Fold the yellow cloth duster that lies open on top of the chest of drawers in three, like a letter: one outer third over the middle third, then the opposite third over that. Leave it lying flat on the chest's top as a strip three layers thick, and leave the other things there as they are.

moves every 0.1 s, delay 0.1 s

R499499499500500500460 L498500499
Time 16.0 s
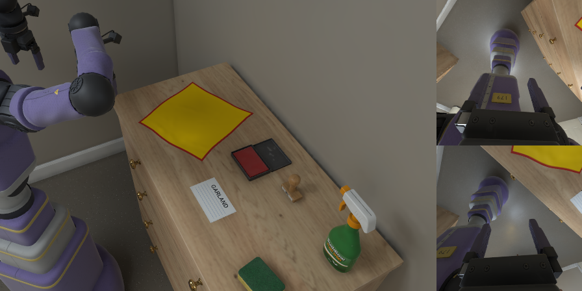C548 R428670447500600500596500471068e443626393 L377664467500600500596500471068e327628490

R504501507502501499460
R513504519504503499460 L499499499
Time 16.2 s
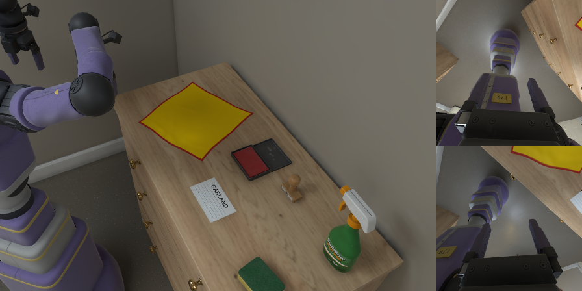C548 R429670449500600501595500470058e443626394 L377664467500600500596500471068e327628490

R522507530506505498468
R528509539507506497500
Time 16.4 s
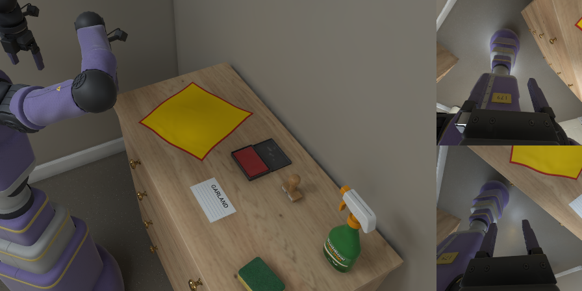C548 R435672457502600506594500466026e444626398 L377664467500600500596500471068e328628490

R531509543508507496500
R532509545509507495500
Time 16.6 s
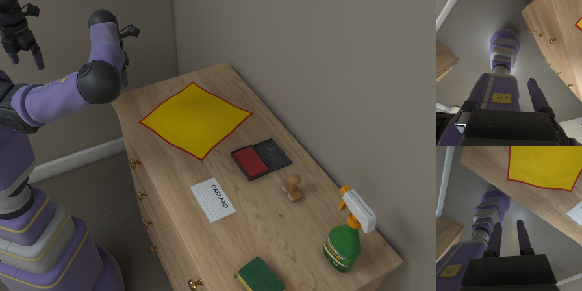C548 R441674465504599510593500462026e445624404 L377664467500600500596500471068e328628490

R532509545510506495500
R532509544510506495500
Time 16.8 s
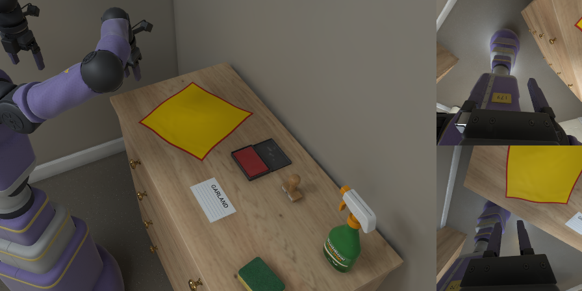C548 R448676475507598516591500458026e445623411 L377664467500600500596500471068e328628490

R532509544509507495500
R532509544509507495500
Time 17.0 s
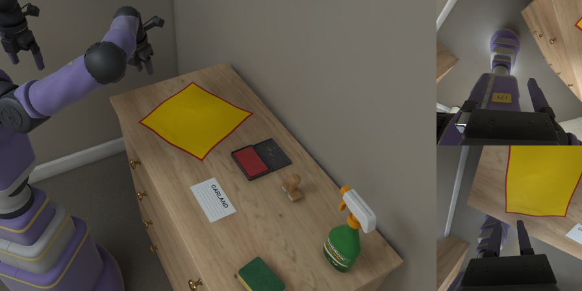C548 R455678485511597521588500453026e445623419 L377664467500600500596500471068e328628490

R532509544509507495500
R532509544509507494500
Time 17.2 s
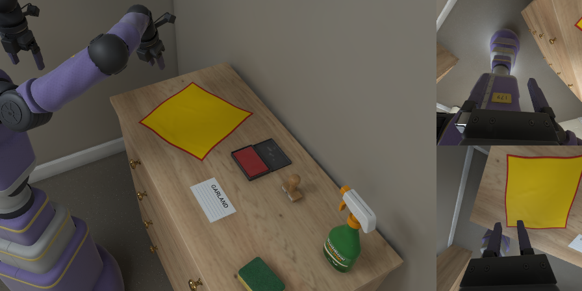C548 R463681495516595526586500448026e444625428 L377664467500600500596500471068e328628490

R530508542509506494500
R527507539508505494500
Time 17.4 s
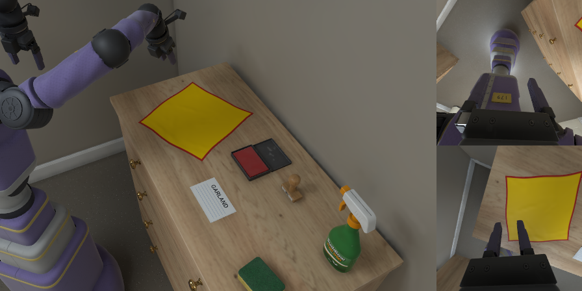C548 R470683504520593530583500444026e443629436 L377664467500600500596500471068e328628490

R523506532507505495500
R518504525506504496500
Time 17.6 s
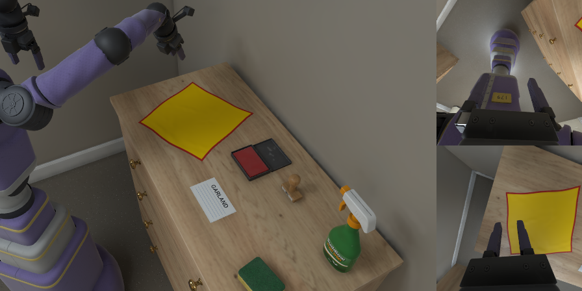C548 R477685513525591534580500440026e441633444 L377664467500600500596500471068e328628490

R510502516504503497500
R502500506
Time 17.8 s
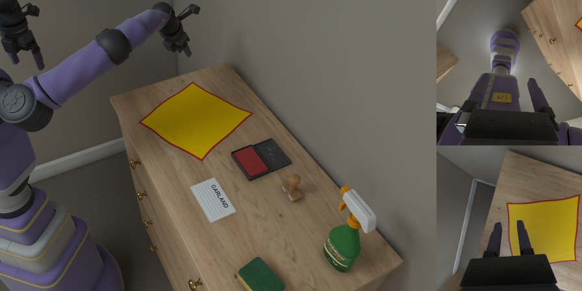C548 R479686516527590535579500439026e440637449 L377664467500600500596500471068e328628490

hold
hold
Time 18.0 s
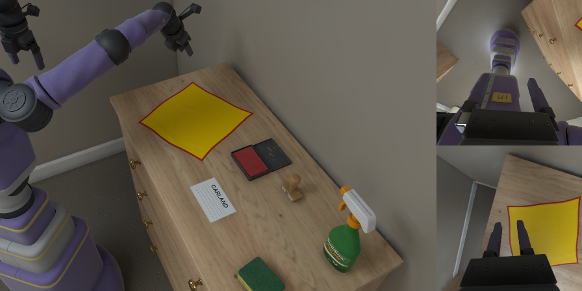C548 R479686517527589536579500439026e439637449 L377664467500600500596500471068e328628490

hold
hold
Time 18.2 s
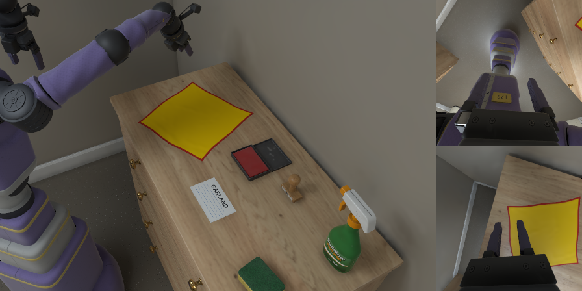C548 R479685517528589536579500439026e439637449 L377664467500600500596500471068e328628490

hold
R496499497
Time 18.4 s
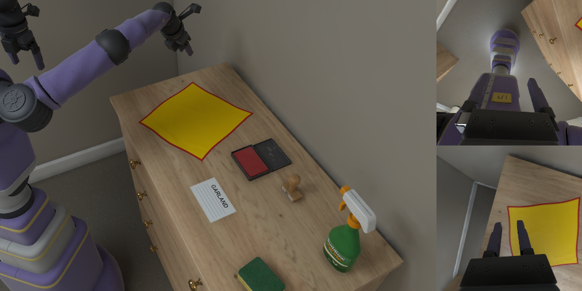C548 R479686517528589536579500439026e439637449 L377664467500600500596500471068e328628490

R495498496
R496498496
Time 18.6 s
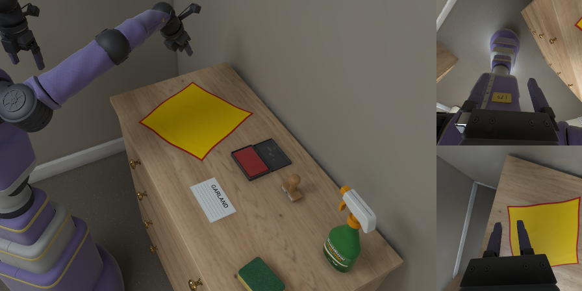C548 R478685517528589536579500439026e440637448 L377664467500600500596500471068e328628490

hold
hold
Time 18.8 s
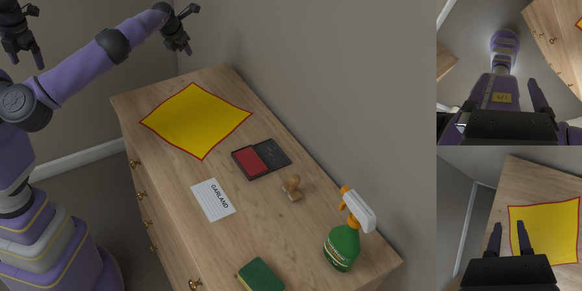C548 R478685516528589536579500439026e440636448 L377664467500600500596500471068e328628490

hold
R497503498e499507504 L498503499e501507502
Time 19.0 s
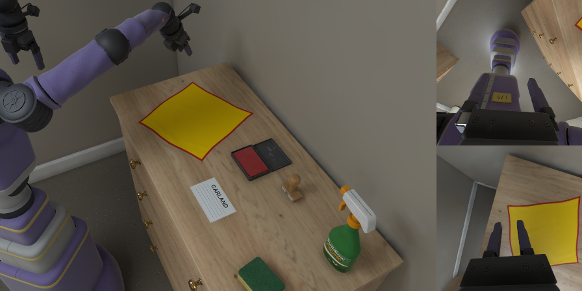C548 R478685516528589536579500439026e440636448 L377664467500600500596500471068e328628490

R497510498e501515503 L498510499e503516504
R498517498e502522502 L499517500e504524505
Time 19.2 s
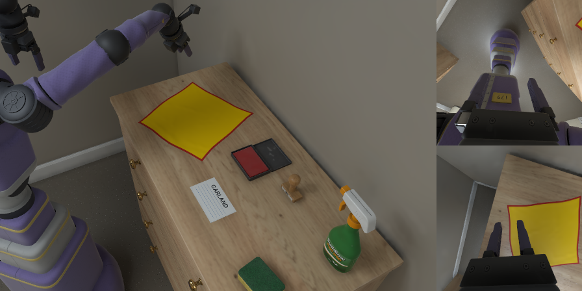C548 R478688516528589536579500439026e440639448 L377666467500600500596500471068e328631491

R498522498e503526502 L499522500e504528505
R498526498e503528502 L499526499e503530506
